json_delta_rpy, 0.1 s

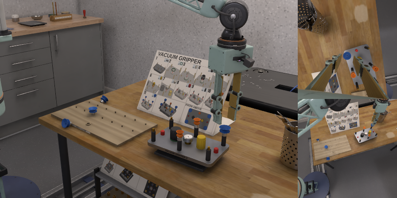R 1036 444 170, 0 0 -100, -34 -94 0, 52. Base. Camera 1532 -523 650, -61 70 -37, 75 66 0

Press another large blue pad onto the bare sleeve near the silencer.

{"arm": {"position": {"x": -13.6, "y": -2.0, "z": 4.7}}}
